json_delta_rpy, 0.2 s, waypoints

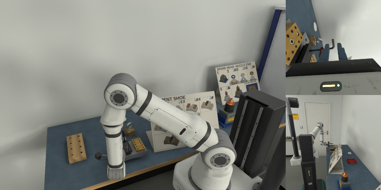R 285 -406 151, -42 -91 0, 4 -1 100, 22. Base. Camera 543 343 806, -41 -78 -47, -88 47 0

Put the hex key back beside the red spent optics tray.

{"arm": {"position": {"x": -2.6, "y": -8.2, "z": -0.5}, "rotation": {"roll": -0.5, "pitch": 1.4, "yaw": -0.8}}, "base": {"forward": -0.1, "left": 0.1, "turn_left": 0.0}}
